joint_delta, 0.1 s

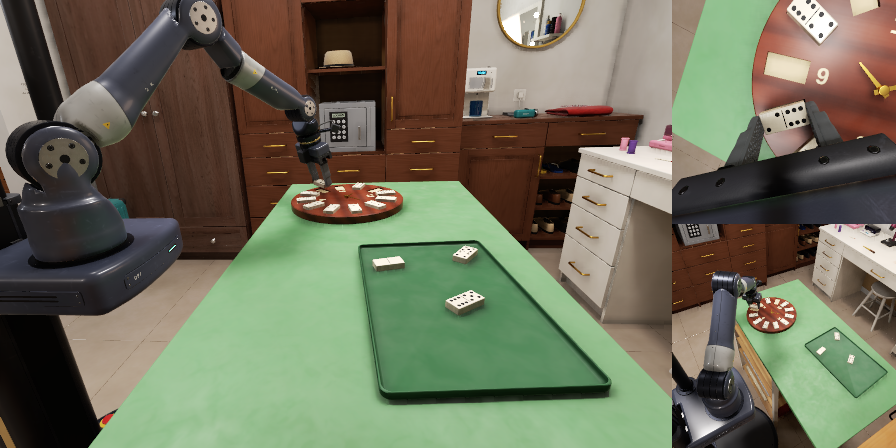R joints -53 57 62 -1 45 10, 444 508 57, 18 23 -96, 69 -72 -4, 53. Torso joints 505. Base. Camera 583 -564 316, -9 93 -35, 100 8 -4

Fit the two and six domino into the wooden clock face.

R500505500500495501490 B500500500
